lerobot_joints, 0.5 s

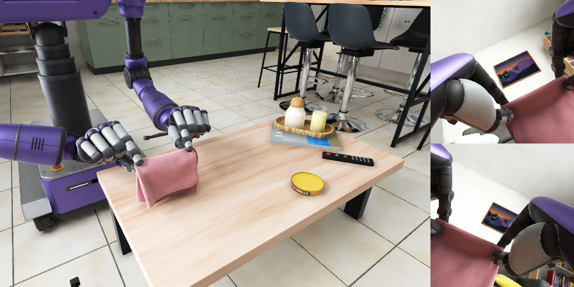R joints 50 12 -98 80 -81 -83 121, 759 81 151, 94 23 -25, 26 0 97, 0, tips 28 71 215, 28 101 219, 12 78 109, -18 75 98, -39 73 89. L joints 0 0 0 95 -21 35 27, 759 253 150, 93 -26 -26, -27 0 -96, 0, tips 28 -66 218, 29 -96 221, 11 -79 110, -18 -75 98, -39 -73 89. Torso joints 190. Camera 1441 -99 584, -73 49 -48, 55 83 0
{"right_j1.pos": 49.9, "right_j2.pos": 12.1, "right_j3.pos": -97.7, "right_j4.pos": 80.0, "right_j5.pos": -81.4, "right_j6.pos": -82.9, "right_j7.pos": 121.4, "right_grip.pos": 0, "right_thumb_x.pos": 28.3, "right_thumb_y.pos": 70.6, "right_thumb_z.pos": 215.1, "right_index_x.pos": 27.8, "right_index_y.pos": 100.9, "right_index_z.pos": 218.7, "right_middle_x.pos": 11.6, "right_middle_y.pos": 78.5, "right_middle_z.pos": 108.9, "right_ring_x.pos": -18.0, "right_ring_y.pos": 74.9, "right_ring_z.pos": 97.8, "right_little_x.pos": -38.8, "right_little_y.pos": 73.4, "right_little_z.pos": 88.9, "left_j1.pos": -0.2, "left_j2.pos": 0.4, "left_j3.pos": -0.1, "left_j4.pos": 94.6, "left_j5.pos": -20.8, "left_j6.pos": 34.7, "left_j7.pos": 26.9, "left_grip.pos": 0, "left_thumb_x.pos": 28.1, "left_thumb_y.pos": -65.8, "left_thumb_z.pos": 217.6, "left_index_x.pos": 29.4, "left_index_y.pos": -96.1, "left_index_z.pos": 220.9, "left_middle_x.pos": 11.4, "left_middle_y.pos": -79.2, "left_middle_z.pos": 109.6, "left_ring_x.pos": -18.0, "left_ring_y.pos": -74.9, "left_ring_z.pos": 97.9, "left_little_x.pos": -38.7, "left_little_y.pos": -73.0, "left_little_z.pos": 88.5, "t1.pos": 189.6}

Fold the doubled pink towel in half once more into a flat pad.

{"right_j1.pos": 53.3, "right_j2.pos": 11.8, "right_j3.pos": -96.8, "right_j4.pos": 78.0, "right_j5.pos": -80.6, "right_j6.pos": -80.8, "right_j7.pos": 123.4, "right_grip.pos": 0, "right_thumb_x.pos": 27.6, "right_thumb_y.pos": 80.5, "right_thumb_z.pos": 211.7, "right_index_x.pos": 30.2, "right_index_y.pos": 86.5, "right_index_z.pos": 214.3, "right_middle_x.pos": 11.5, "right_middle_y.pos": 78.7, "right_middle_z.pos": 109.1, "right_ring_x.pos": -18.4, "right_ring_y.pos": 75.5, "right_ring_z.pos": 97.3, "right_little_x.pos": -37.9, "right_little_y.pos": 73.3, "right_little_z.pos": 88.9, "left_j1.pos": 4.7, "left_j2.pos": 0.3, "left_j3.pos": -0.3, "left_j4.pos": 92.7, "left_j5.pos": -20.7, "left_j6.pos": 33.3, "left_j7.pos": 26.7, "left_grip.pos": 0, "left_thumb_x.pos": 28.3, "left_thumb_y.pos": -84.8, "left_thumb_z.pos": 211.2, "left_index_x.pos": 32.5, "left_index_y.pos": -73.3, "left_index_z.pos": 212.5, "left_middle_x.pos": 11.4, "left_middle_y.pos": -79.2, "left_middle_z.pos": 109.4, "left_ring_x.pos": -18.4, "left_ring_y.pos": -75.4, "left_ring_z.pos": 97.4, "left_little_x.pos": -37.4, "left_little_y.pos": -72.2, "left_little_z.pos": 89.1, "t1.pos": 189.2}
